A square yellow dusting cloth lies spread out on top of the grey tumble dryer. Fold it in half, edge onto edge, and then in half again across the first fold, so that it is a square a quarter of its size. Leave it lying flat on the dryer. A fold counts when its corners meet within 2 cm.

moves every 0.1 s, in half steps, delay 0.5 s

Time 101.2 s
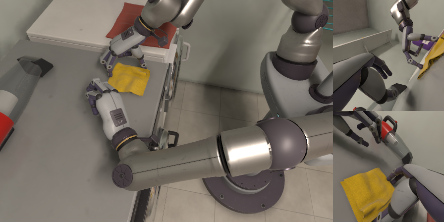C556 R471639382495600499404495473099t516489635i527604638m506605638r489530588 L456628340431544557507583444041t517477637i525420638m505420638r489469588

R494504500t501502500m500502500r500500496 L500500500
R494494500r500501499 L506500502500504500500
R494484500t501506500i500499500m500498500r500501503 L512500502500506500500
R494478498498504502500t501518500i499492500m500491499r500500503 L514500504500506500500
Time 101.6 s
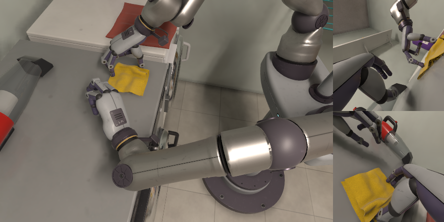C556 R471639382495600499404495473082t516500638i527598639m505599638r489529581 L456628340431544557507583444041t517477637i525420638m506420638r489469588

R498480498498510502500t502532498i499484500m500483498r500500499 L514500504500506500500
R502482496500514502500t502540493i498478498m500478496r500499495 L514500504500508500500
R506480492502516502500t499491500i500501500m500500501r500502509 L514500504500508500500
R508480486500516500500t498483501i500502500m500502502 L514500504500508500500
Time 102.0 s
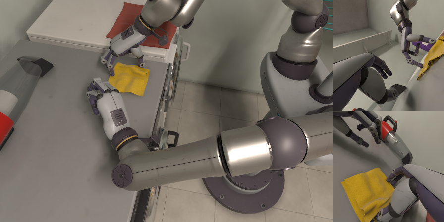C556 R471638382495600499404495473081t516502637i527599638m505600638r489529578 L458627341433544559506583444041t517477637i525420638m505420638r489469588

R508484486500516500500t499487502i500498501m500498502 L512500504500506500500
R508488482500516500500t500507500i499488500m500489501r500501503 L508500502500504500500
R510492482500516500500t500513500i499488500m500488500
R512494480500516500500t500513500i499487500m500488500 L500500500
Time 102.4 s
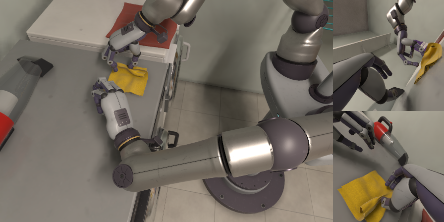C556 R471634381493600499402493482031t518534635i525581637m505581636r489528579 L461627342436544562503583444041t517477637i525420638m506420638r489469588

R512496482502516500500t500511500i499495500m500495500
R512496480502516500500t500504500i500495500m500495500
R506498488t500504500m500496500
Rt501511497i499493498m500494498r500499499
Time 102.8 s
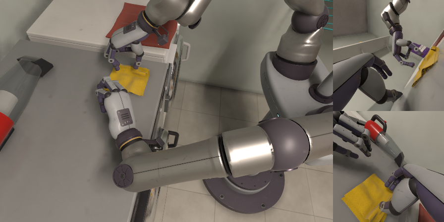C556 R473631378493600499400493493038t517523637i525577638m506577638r489531588 L463627342438544564501583444041t517477637i525420638m506420638r489469588

Rt500501500i500499500m500499500r500500499
Rt500499500r500500501
R500500498500502500500m500501501
R504500496500504500500r500500501
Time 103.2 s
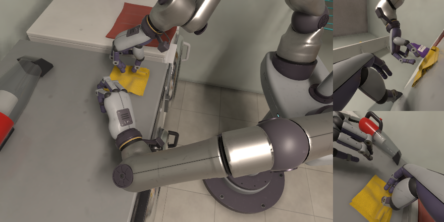C556 R475630373493600500400493505016t517535637i524567638m505567638r489531588 L463627342438544564501583444041t517477637i525420638m505420638r489469588

R506500490500508500500
R510498484500512500500
R512500480500514500500
R510502482500516500500
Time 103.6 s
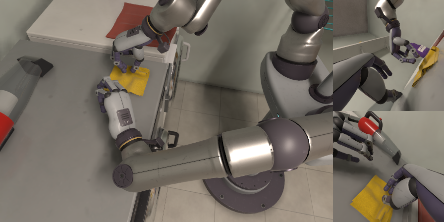C556 R475630373493600501400493505012t517537636i524566638m506566638r489530588 L463627342438544564501583444041t517477637i525420638m505420638r489469588

R510504480500516500500
R512502480500516500500
R512504480502516500500 L502500500
R510506480502516500500
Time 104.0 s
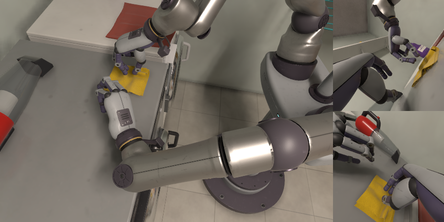C556 R477630371493600501401493512012t517537636i524566638m505566638r489530588 L463627342438544564501583444041t517477637i525420638m505420638r489469588

R510506478500518500500 L500500500
R510506480500518500500
R512506482500516500500
R510506484500516500500
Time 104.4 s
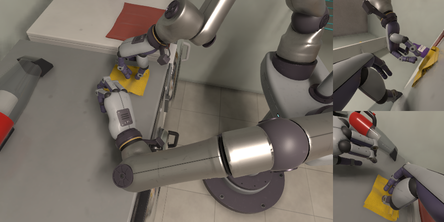C556 R479631366493600502403493525012t517537636i524566638m505566638r489530588 L463627343438544564501583444041t517477637i525420638m506420638r489469588

R508506486502514500500
R506506488502514500500
R506504492500510500500
R502502496500506500500
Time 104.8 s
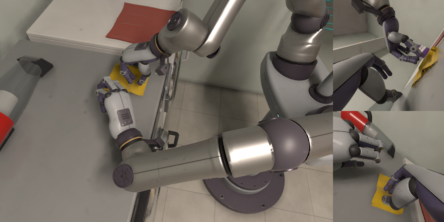C556 R482632362493600502408493538012t517537636i524566638m505566638r489530588 L463627343438544564501583444041t517477637i525420638m505420638r489469588

hold
hold
hold
R498516502498500496500
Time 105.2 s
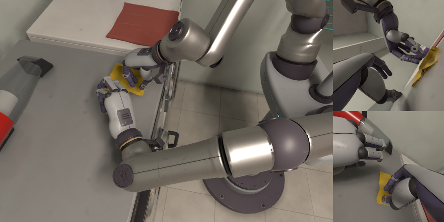C556 R483633360494600503412493547012t517537636i524566638m505566638r489530588 L463627342438544564501583444041t517477637i525420638m506420638r489469588

R498532502496500492500
R498532502496500492500
R498522500496500494500
R498514500496500496500
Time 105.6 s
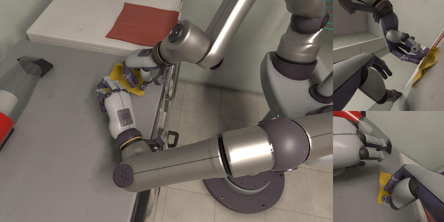C556 R483633360494600504412493547012t517537636i524566638m506566638r489530588 L463627343438544564501583444041t517477637i525420638m505420638r489469588

R500510500500500500500
R504508500508500510500
R506506498514500522500
R508504498516500528500
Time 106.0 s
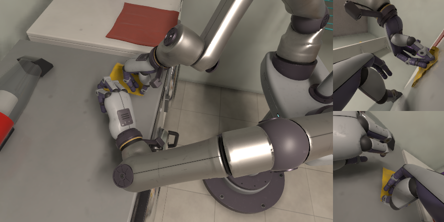C556 R483638360498600501412498548012t517537636i524566638m505566638r489530588 L463627343438544564501583444041t517477637i525420638m505420638r489469588

R506502498516500528500
R500504500510498520500t499500501
R494504502
R490506506
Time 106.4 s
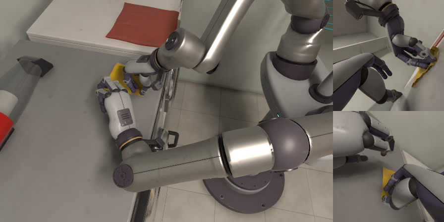C556 R483639360494600504412493548012t517537636i524565638m506565637r489530588 L463627342438544564501583444041t517477637i525420638m505420638r489469588

R490506506t500498500
hold
R498506502
Rt500498501
